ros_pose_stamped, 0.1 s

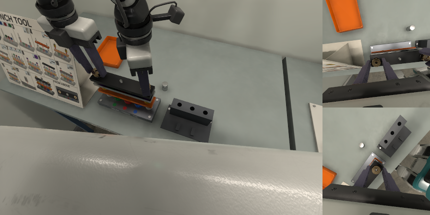R 388 79 170, 0 0 -100, -97 -24 0, 46. L 436 256 169, 0 0 -100, -23 -97 0, 43. Base. Head 5 62. Camera 134 6 508, 47 4 -88, 9 -100 0
right_pose: {position: {x: 0.3879, y: 0.0788, z: 0.1699}, orientation: {x: -0.788, y: 0.616, z: 0.000, w: 0.000}}
right_gripper: {position: 0.0463}
left_pose: {position: {x: 0.4358, y: 0.2563, z: 0.1691}, orientation: {x: 0.993, y: -0.116, z: -0.001, w: 0.001}}
left_gripper: {position: 0.0434}
base: {forward: 0.0000, left: 0.0000, turn_left: 0.000}
head: {pan: 0.087, tilt: 1.083}

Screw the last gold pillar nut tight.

right_pose: {position: {x: 0.3879, y: 0.0786, z: 0.1699}, orientation: {x: -0.788, y: 0.616, z: -0.001, w: 0.000}}
left_gripper: {position: 0.0165}
